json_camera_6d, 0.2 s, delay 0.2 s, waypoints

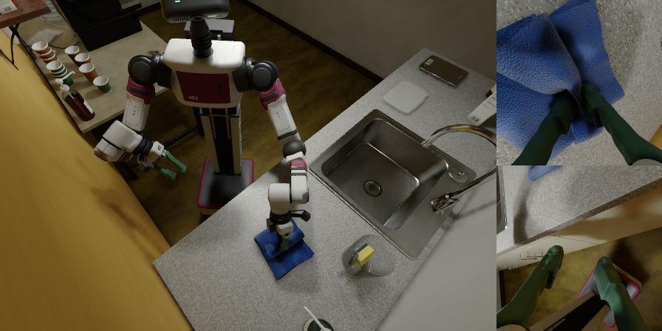R -245 22 818, 63 55 55, -78 46 43, 38. L 118 271 816, 12 87 47, 31 42 -86, 6. Camera 1791, 1 -51 -86
{"right": {"position": [-0.245, 0.022, 0.818], "rotation": [0.013, 0.702, -0.712, -0.777, 0.455, 0.435], "gripper": 0.038}, "left": {"position": [0.118, 0.271, 0.816], "rotation": [0.945, -0.245, 0.218, 0.306, 0.418, -0.855], "gripper": 0.006}}

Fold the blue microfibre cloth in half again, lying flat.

{"right": {"position": [-0.245, 0.022, 0.817], "rotation": [0.013, 0.702, -0.712, -0.777, 0.456, 0.435], "gripper": 0.038}, "left": {"position": [0.103, 0.229, 0.800], "rotation": [0.906, -0.269, 0.327, 0.416, 0.421, -0.806], "gripper": 0.005}}
